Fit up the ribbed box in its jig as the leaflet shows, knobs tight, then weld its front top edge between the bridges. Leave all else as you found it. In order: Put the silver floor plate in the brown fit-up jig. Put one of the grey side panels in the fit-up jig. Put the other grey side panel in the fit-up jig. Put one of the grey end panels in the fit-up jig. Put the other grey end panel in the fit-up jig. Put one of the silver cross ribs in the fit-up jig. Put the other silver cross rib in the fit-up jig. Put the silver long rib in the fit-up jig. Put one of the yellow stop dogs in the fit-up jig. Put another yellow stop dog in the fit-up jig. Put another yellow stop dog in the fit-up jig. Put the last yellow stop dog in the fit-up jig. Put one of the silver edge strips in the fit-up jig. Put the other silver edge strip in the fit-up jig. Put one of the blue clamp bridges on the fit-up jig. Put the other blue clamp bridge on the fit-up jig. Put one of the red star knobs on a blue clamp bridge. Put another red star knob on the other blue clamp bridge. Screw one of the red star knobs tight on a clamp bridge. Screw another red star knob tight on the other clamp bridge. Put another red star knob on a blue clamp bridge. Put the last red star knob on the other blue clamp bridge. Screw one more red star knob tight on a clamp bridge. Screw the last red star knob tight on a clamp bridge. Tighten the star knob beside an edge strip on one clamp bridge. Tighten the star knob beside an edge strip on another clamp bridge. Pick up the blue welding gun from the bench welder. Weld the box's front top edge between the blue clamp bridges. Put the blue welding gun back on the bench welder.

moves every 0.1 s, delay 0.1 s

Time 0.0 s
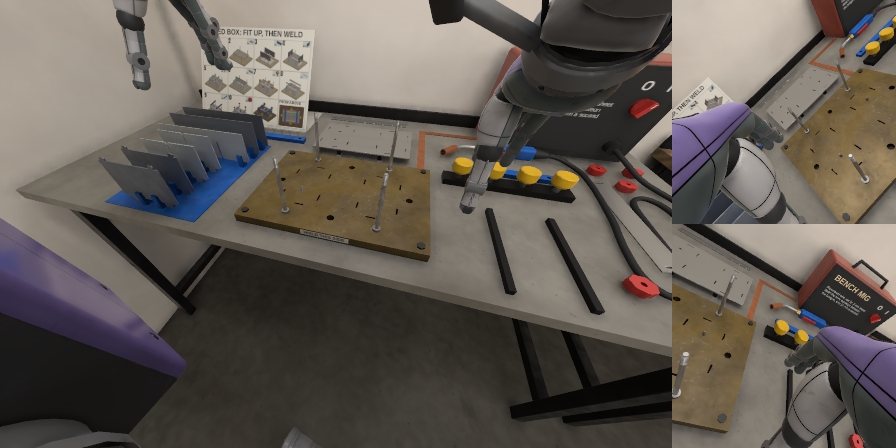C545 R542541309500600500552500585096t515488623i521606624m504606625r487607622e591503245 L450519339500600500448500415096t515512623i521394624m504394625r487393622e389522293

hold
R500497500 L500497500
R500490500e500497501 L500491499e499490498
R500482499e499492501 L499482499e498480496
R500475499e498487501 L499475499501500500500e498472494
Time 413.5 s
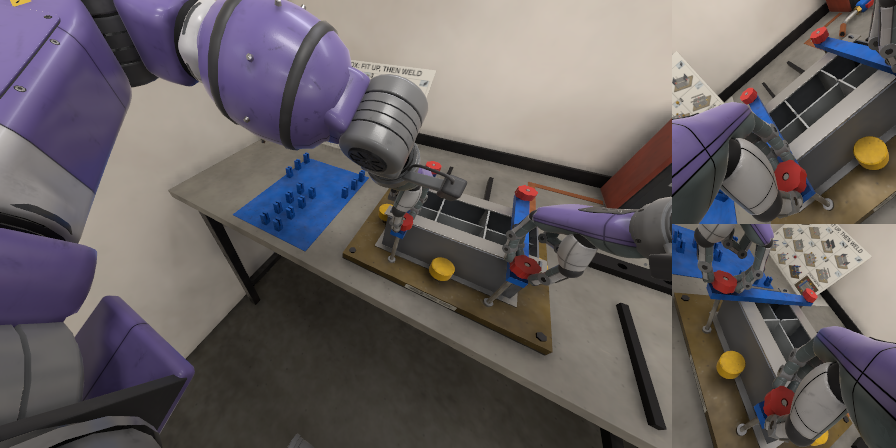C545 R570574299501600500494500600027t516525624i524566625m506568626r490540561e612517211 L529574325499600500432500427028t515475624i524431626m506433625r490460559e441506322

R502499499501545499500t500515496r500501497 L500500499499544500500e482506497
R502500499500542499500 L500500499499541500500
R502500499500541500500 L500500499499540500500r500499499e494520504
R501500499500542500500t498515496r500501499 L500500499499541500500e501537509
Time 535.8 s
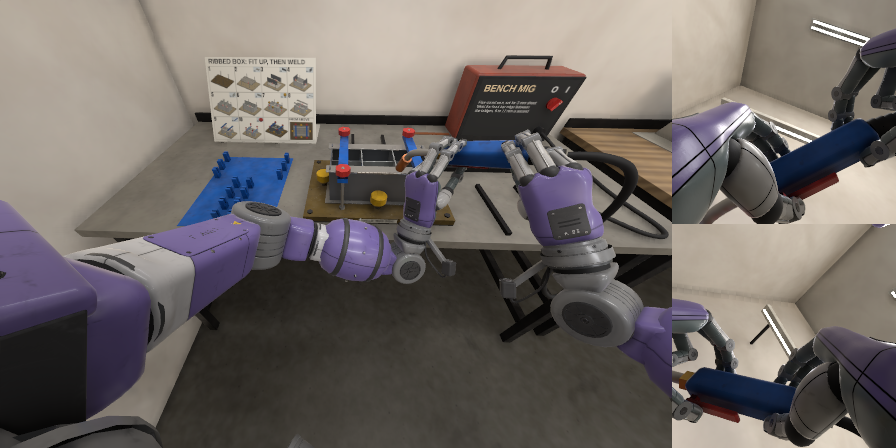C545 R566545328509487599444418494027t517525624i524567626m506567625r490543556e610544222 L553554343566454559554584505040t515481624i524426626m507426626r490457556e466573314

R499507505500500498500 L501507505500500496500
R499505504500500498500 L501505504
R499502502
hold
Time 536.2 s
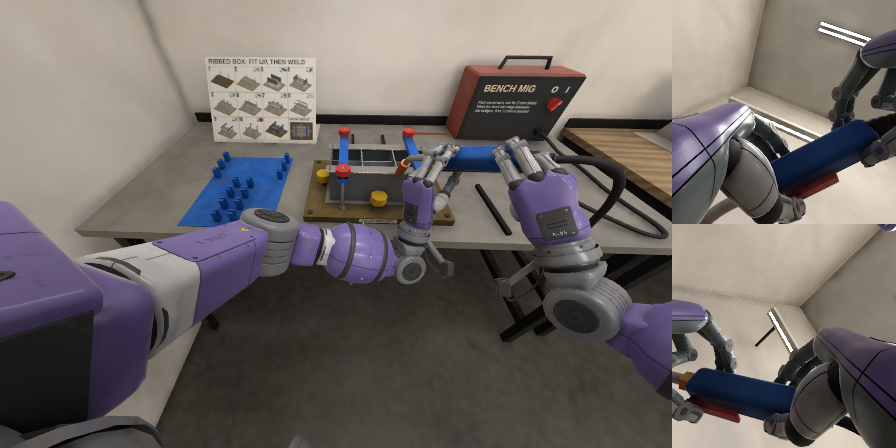C545 R566548330509487599441419495027t516525624i524567626m506567625r490543556e609544224 L554558345565451558558582505040t515481624i523426626m507426626r490457556e470575312

hold
hold
R499499501 L500497501
Rt503538484
hold
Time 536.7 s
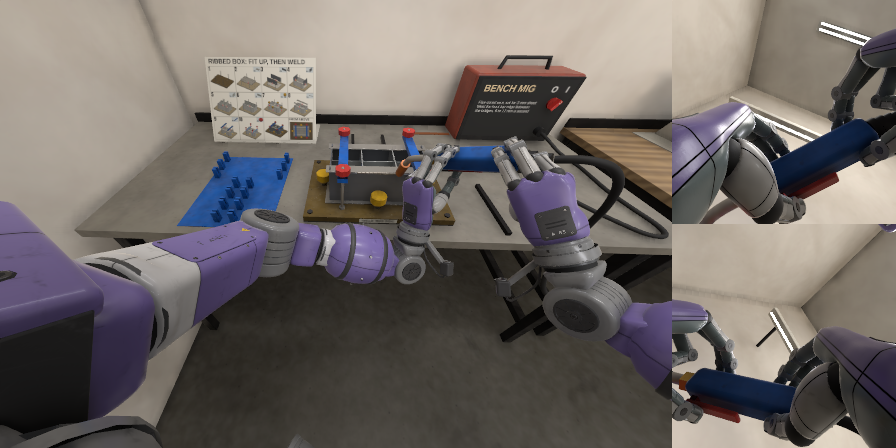C545 R566548331509487599441420495027t516525624i524567626m506567625r490543556e609544224 L553558346564451559558582505040t515481624i523426626m507426626r490457556e470575312

R500499500 L501497500
hold
Lt504482496i499509498m499508498
Lt504470492i499515497m499514496r500501501
Lt506460485i498520494m499519493
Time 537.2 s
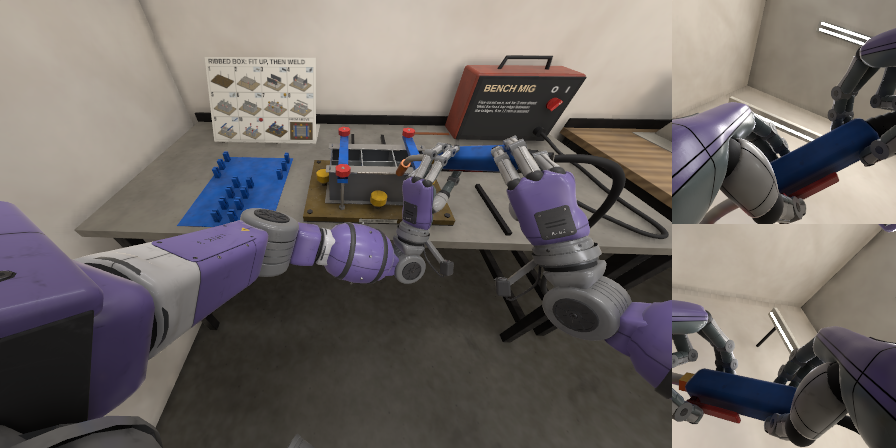C545 R566548331509487599441420495027t516525624i524567626m506567625r490543556e609544224 L553557346564451559558582505040t516481624i523427626m506426626r490457556e469575312

R500499500
L501498500t505461485i498520494m500519493
Lr500499499
hold
hold
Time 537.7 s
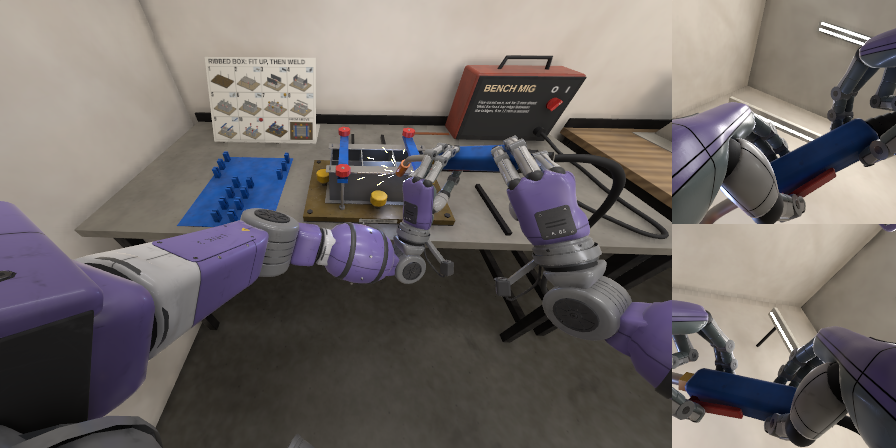C545 R566548331509487599441420495027t516525624i524567626m506567625r490543556e609544224 L554557346564451559558581505037t516479624i523427625m507427625r490457556e470575312

R501499500 L501497500
R502499500 L502497500
R502498500 L503497500
R502498500 L503497500
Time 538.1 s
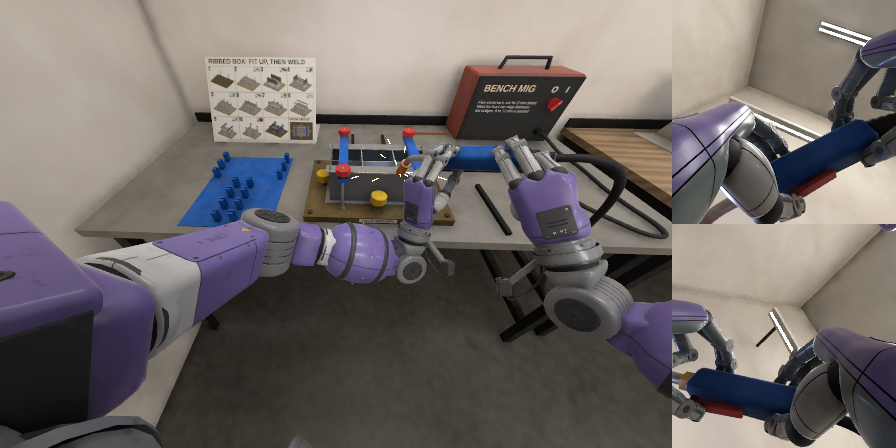C545 R566548331509487599441420495027t516525624i524567626m506567625r490543556e609544224 L554557346564451559558582505037t516479624i523428625m507427625r490457556e470575312

R502499500 L503497500
R502499500 L503498501
R502499500 L503498501
R502499500 L503498500
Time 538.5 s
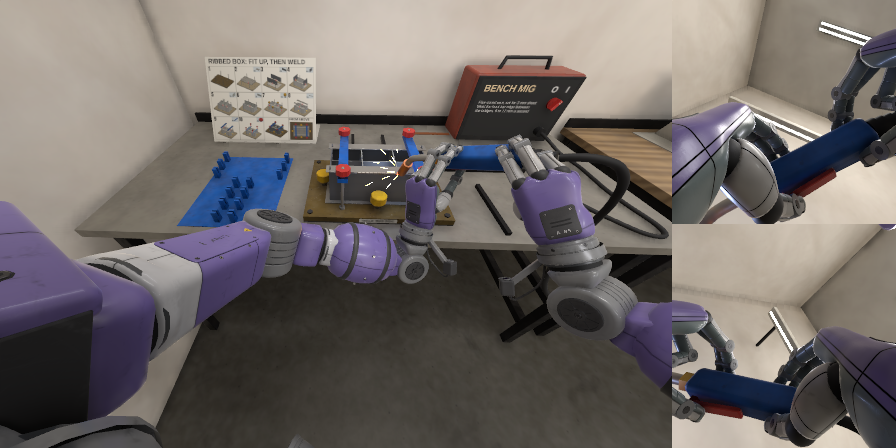C545 R567548331509487599441420495027t516525624i524567626m506567625r490543556e609544223 L555557346564451559558581505037t516479624i523427625m507427625r490457556e471575312

R502499500 L503498500
R502499500 L503498500
R502499500 L503498500
R502499500 L503498500
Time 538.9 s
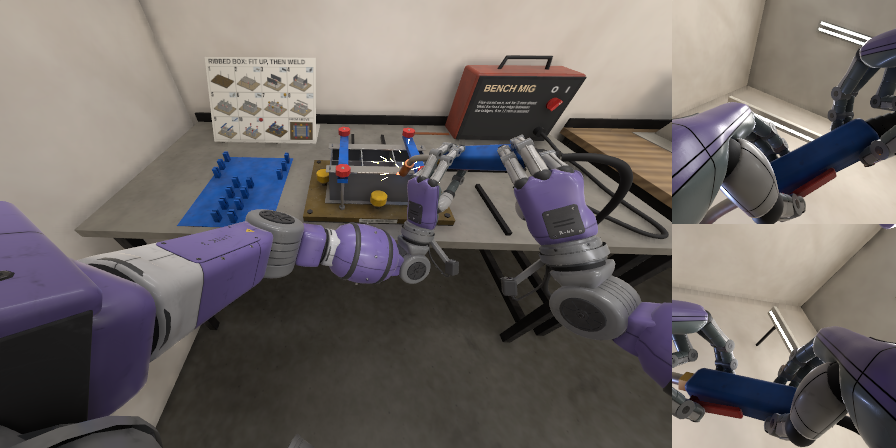C545 R568548331509487599441420495027t516525624i524567626m506567625r490543556e610544223 L556557346564451559558581505037t516479624i523427625m507427625r490457556e472575312

R502499500 L503498500t504461485
R502499500 L503497500
R502499500 L503498500
R502499500 L503498500
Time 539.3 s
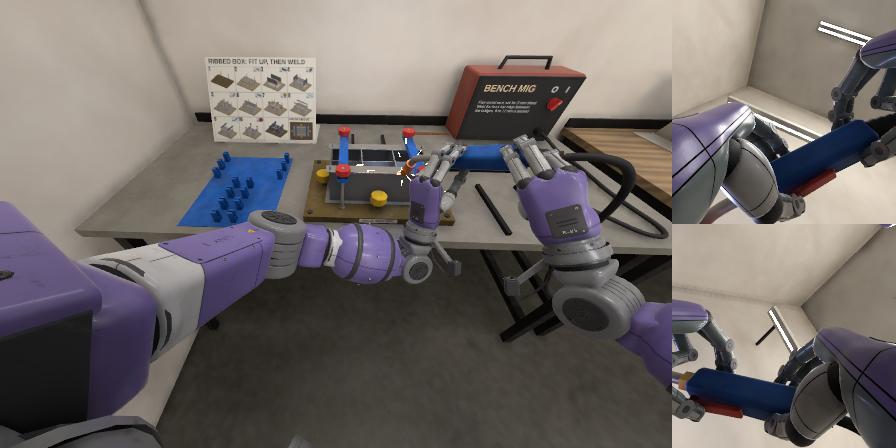C545 R569548331509487599441420495027t516525624i524567626m506567625r490543556e610544222 L557557345564451559558581505037t516479624i523427625m507427625r490457556e473575311

R502499500 L503498500
R502499500 L503498500
R502499500 L503498500
R502499499 L503497499
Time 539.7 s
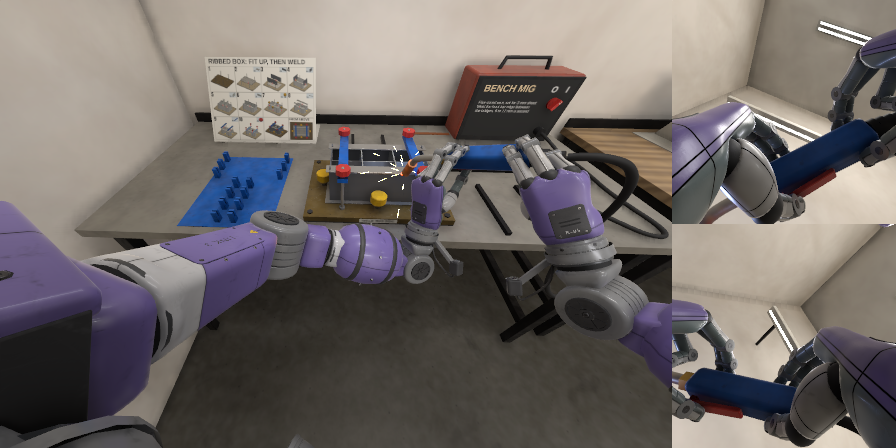C545 R570548331509487599441420495027t516525624i524567626m506567625r490543556e610544222 L558557345564451559558581505037t516479624i523427625m507427625r490457556e474575311

R501495496 L502493497
R500490493 L501488494
R500485491 L501484492e497492506
R500484491 L501483491
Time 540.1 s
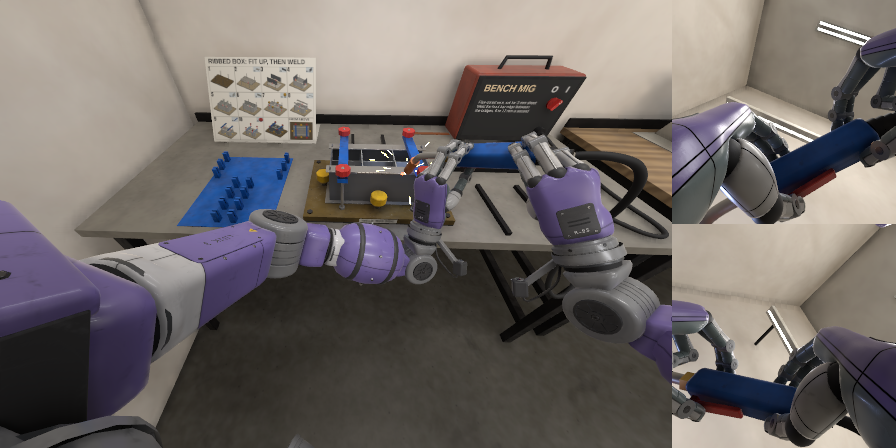C545 R570545329509487599441419495027t516525624i524567626m506567625r490543556e610543220 L558555344564451559558581505037t516479624i523428625m507427625r490457556e473574311

R500488494 L501487494t503461486
hold
hold
hold
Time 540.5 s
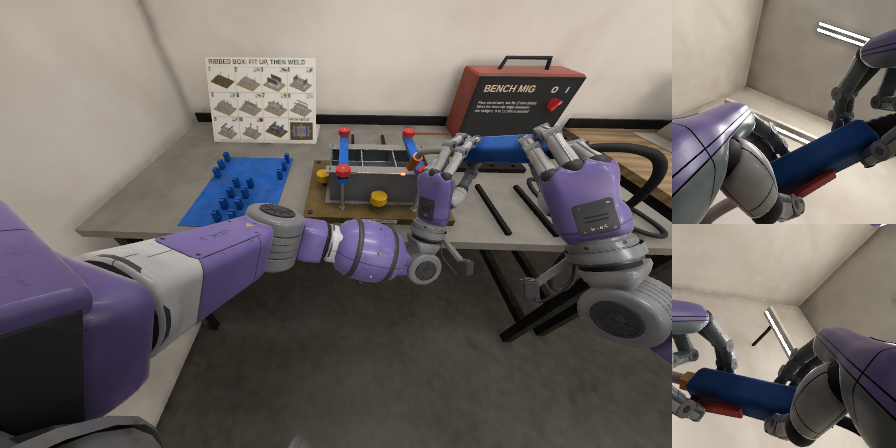C545 R571542327509487599441420495027t516525624i524567626m506567625r490543556e612541218 L558551342564451559558581505037t515479624i523428625m507427625r490457556e472573313

Lt503464487i499518495m499518494
Lt503471491i499515496m499515495
Lt502475493i499512497m499512496
Lt502478495i499511498m499511497
Lt502480496i500509499m499510498
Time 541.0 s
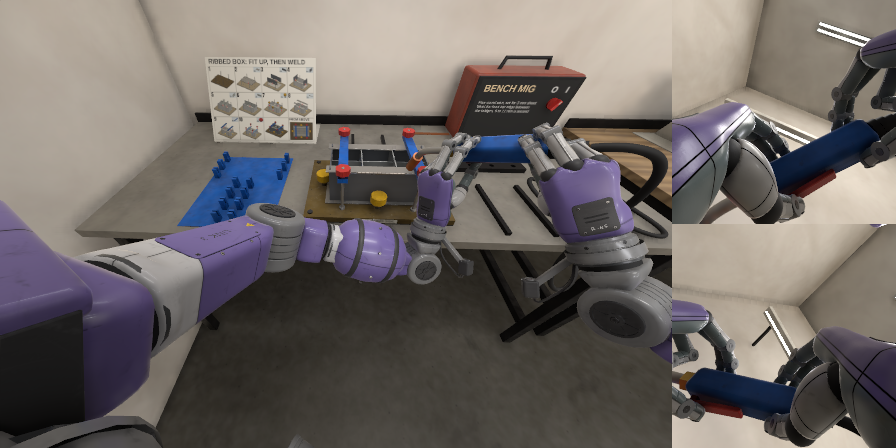C545 R571542327509487599441420495027t516525624i524567626m506567625r490543556e612541218 L558551342564451559558581505037t515480624i524427625m506427625r490457556e472573313

Lt502482497m500509498
Lt502483497i500508499m500508498
Lt502483497
Lt502484497i499507498
